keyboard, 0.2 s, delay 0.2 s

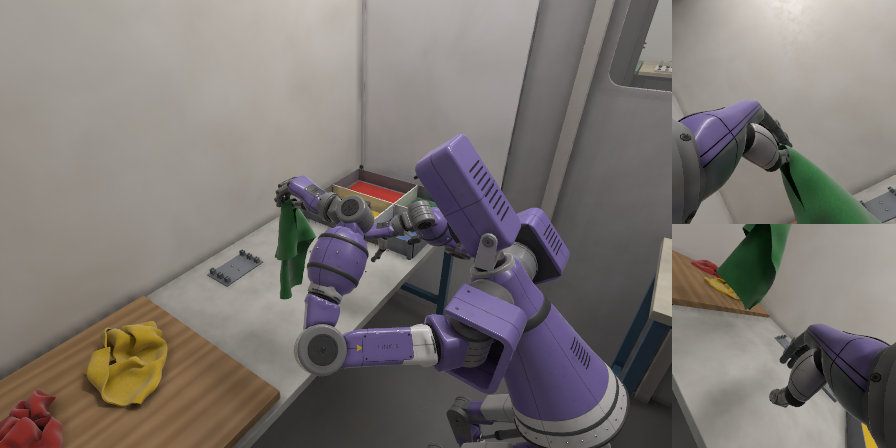R 73 776 1070, -34 94 5, -93 -34 13, 45, tips 15 17 124, 21 77 125, 4 77 126, -13 77 122. L -132 496 921, -62 62 47, 49 78 -38, 0, tips 15 -42 122, 21 -55 125, 4 -56 124, -13 -51 122. Base. Camera 1760, -1 52 85, 100 2 0

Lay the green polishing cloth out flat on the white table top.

R> r23 w6 q2 j6 z5 L> a1 r1 w13 q1
